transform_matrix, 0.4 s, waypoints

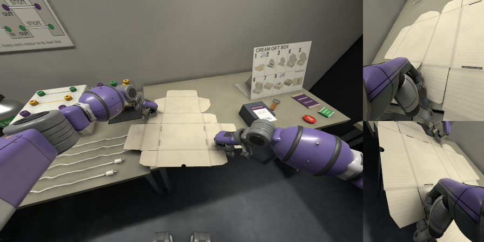R 421 -187 -7, -9 -11 -99, 68 72 -14, 3, tips 16 15 107, 20 33 78, 5 34 78, -9 31 73. L 629 172 -7, -10 10 -99, -70 70 14, 2, tips 17 -16 107, 19 -33 78, 6 -34 78, -9 -31 73. Base. Head 0 50. Camera 159 0 521, 64 0 -76, 0 -100 0
right matrix: -0.728 0.679 -0.091 0.421 0.686 0.720 -0.105 -0.187 -0.006 -0.139 -0.990 -0.007; gripper: 0.003; thumb: 0.016 0.015 0.107; index: 0.020 0.033 0.078; middle: 0.005 0.034 0.078; ring: -0.009 0.031 0.073
left matrix: -0.709 -0.698 -0.104 0.629 -0.705 0.702 0.099 0.172 0.004 0.143 -0.990 -0.007; gripper: 0.002; thumb: 0.017 -0.016 0.107; index: 0.019 -0.033 0.078; middle: 0.006 -0.034 0.078; ring: -0.009 -0.031 0.073
base: 0.000 0.000 0.000
head: -0.001 0.871

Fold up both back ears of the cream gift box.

right matrix: -0.717 0.691 -0.094 0.416 0.697 0.709 -0.104 -0.181 -0.006 -0.140 -0.990 -0.007; thumb: 0.016 0.016 0.108; middle: 0.005 0.033 0.078
left matrix: -0.721 -0.687 -0.093 0.632 -0.693 0.714 0.100 0.173 -0.002 0.137 -0.991 -0.008; gripper: 0.003; thumb: 0.016 -0.016 0.108; index: 0.020 -0.032 0.079; middle: 0.006 -0.034 0.077
head: 0.001 0.870
